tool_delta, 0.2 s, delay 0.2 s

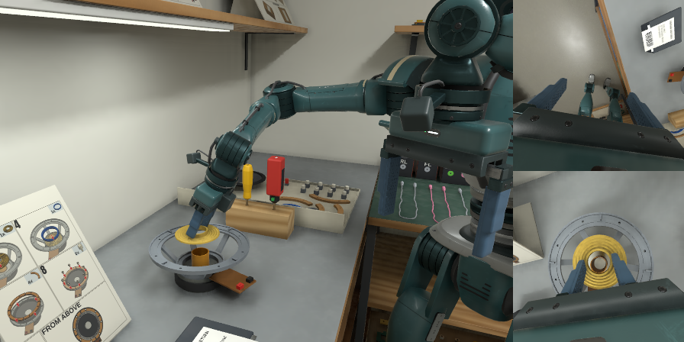R -123 394 817, -39 91 15, 37 0 93, 47. L 201 188 412, 0 100 0, -55 0 83, 110. Base. Camera 524, 1 30 95, 100 -2 0

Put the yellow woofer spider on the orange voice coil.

R490493505500500500495 L500500500 B500500500
